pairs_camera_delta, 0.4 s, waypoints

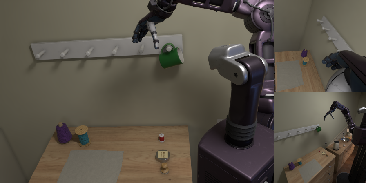R 27 -158 912, -7 94 34, -62 -31 72, 81, tips 13 -17 99, 17 95 101, 3 96 102, -11 97 98, -24 94 81. Camera 1059, -11 -83 -55

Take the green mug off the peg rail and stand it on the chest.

position x=-40 y=+84 z=+49 rotation rx=-22.5 ry=-5.7 rz=+15.9 grip=-4 thumb thumb_x=+1 thumb_y=+21 thumb_z=+5 index index_x=+0 index_y=-12 index_z=+3 middle middle_x=+0 middle_y=-8 middle_z=+1 ring ring_x=+0 ring_y=+0 ring_z=+0 little little_x=+0 little_y=+0 little_z=+0
